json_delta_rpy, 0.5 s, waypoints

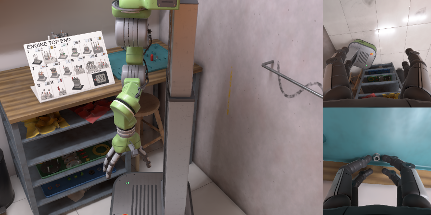R 155 -802 822, 9 -11 -99, 78 63 0, 22, tips 19 -19 147, 18 19 146, -18 19 146, -18 -19 146. L 95 468 924, 0 0 -100, 93 37 0, 126, tips 18 74 147, 18 -74 147, -18 -74 147, -18 74 147. Base. Camera 22 1412 1782, -4 -84 -54, -100 3 2

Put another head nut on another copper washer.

{"right": {"position": {"x": 0.2, "y": -0.1, "z": -1.2}, "rotation": {"roll": 0.0, "pitch": -0.2, "yaw": -0.4}, "grip": 0.00, "thumb": {"thumb_x": 0.0, "thumb_y": 8.7, "thumb_z": 0.0}, "index": {"index_x": 0.0, "index_y": -8.4, "index_z": 0.0}, "middle": {"middle_x": 0.0, "middle_y": -8.5, "middle_z": 0.1}, "ring": {"ring_x": 0.0, "ring_y": 6.8, "ring_z": 0.0}}, "left": {"position": {"x": 0.8, "y": -0.1, "z": 0.0}}, "base": {"forward": -0.3, "left": -0.5, "turn_left": 0.1}}
